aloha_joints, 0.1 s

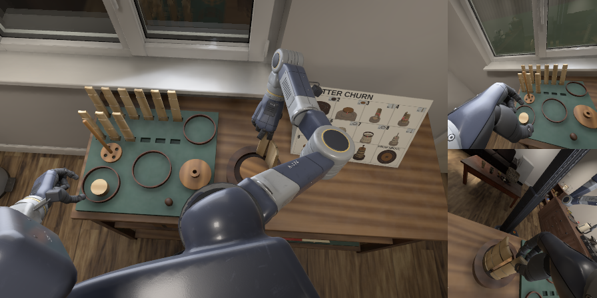R joints 75 72 -93 51 95 -109 -150, 333 -503 283, 0 0 -100, -64 77 0, 5, tips 15 36 125, 23 57 126, 1 54 125, -10 43 56, -22 42 50. L joints -9 1 -4 127 11 -85 25, 399 60 366, 0 -42 -91, -100 0 0, 29, tips 15 -16 124, 15 -77 126, 6 -43 74, -10 -40 66, -21 -39 59. Torso joints 830. Base. Camera 9 -177 1195, 34 -18 -92, -46 -89 0
[-0.153, 0.011, -0.074, 2.214, 0.198, -1.486, 0.431, 0.30, 0.015, -0.016, 0.124, 0.015, -0.077, 0.126, 0.006, -0.043, 0.074, -0.010, -0.040, 0.066, -0.021, -0.039, 0.059, 1.307, 1.250, -1.620, 0.897, 1.660, -1.903, -2.620, 0.05, 0.015, 0.036, 0.125, 0.023, 0.057, 0.126, 0.001, 0.054, 0.125, -0.010, 0.043, 0.056, -0.022, 0.042, 0.050, 0.830, 0.000, 0.000, 0.000]

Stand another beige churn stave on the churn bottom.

[-0.153, 0.011, -0.074, 2.214, 0.198, -1.486, 0.431, 0.30, 0.015, -0.016, 0.124, 0.015, -0.077, 0.126, 0.006, -0.043, 0.075, -0.010, -0.040, 0.066, -0.021, -0.039, 0.060, 1.309, 1.250, -1.619, 0.901, 1.660, -1.902, -2.617, 0.00, 0.017, 0.061, 0.115, 0.022, 0.047, 0.122, 0.005, 0.041, 0.117, -0.010, 0.043, 0.056, -0.021, 0.042, 0.050, 0.830, 0.000, 0.000, 0.000]
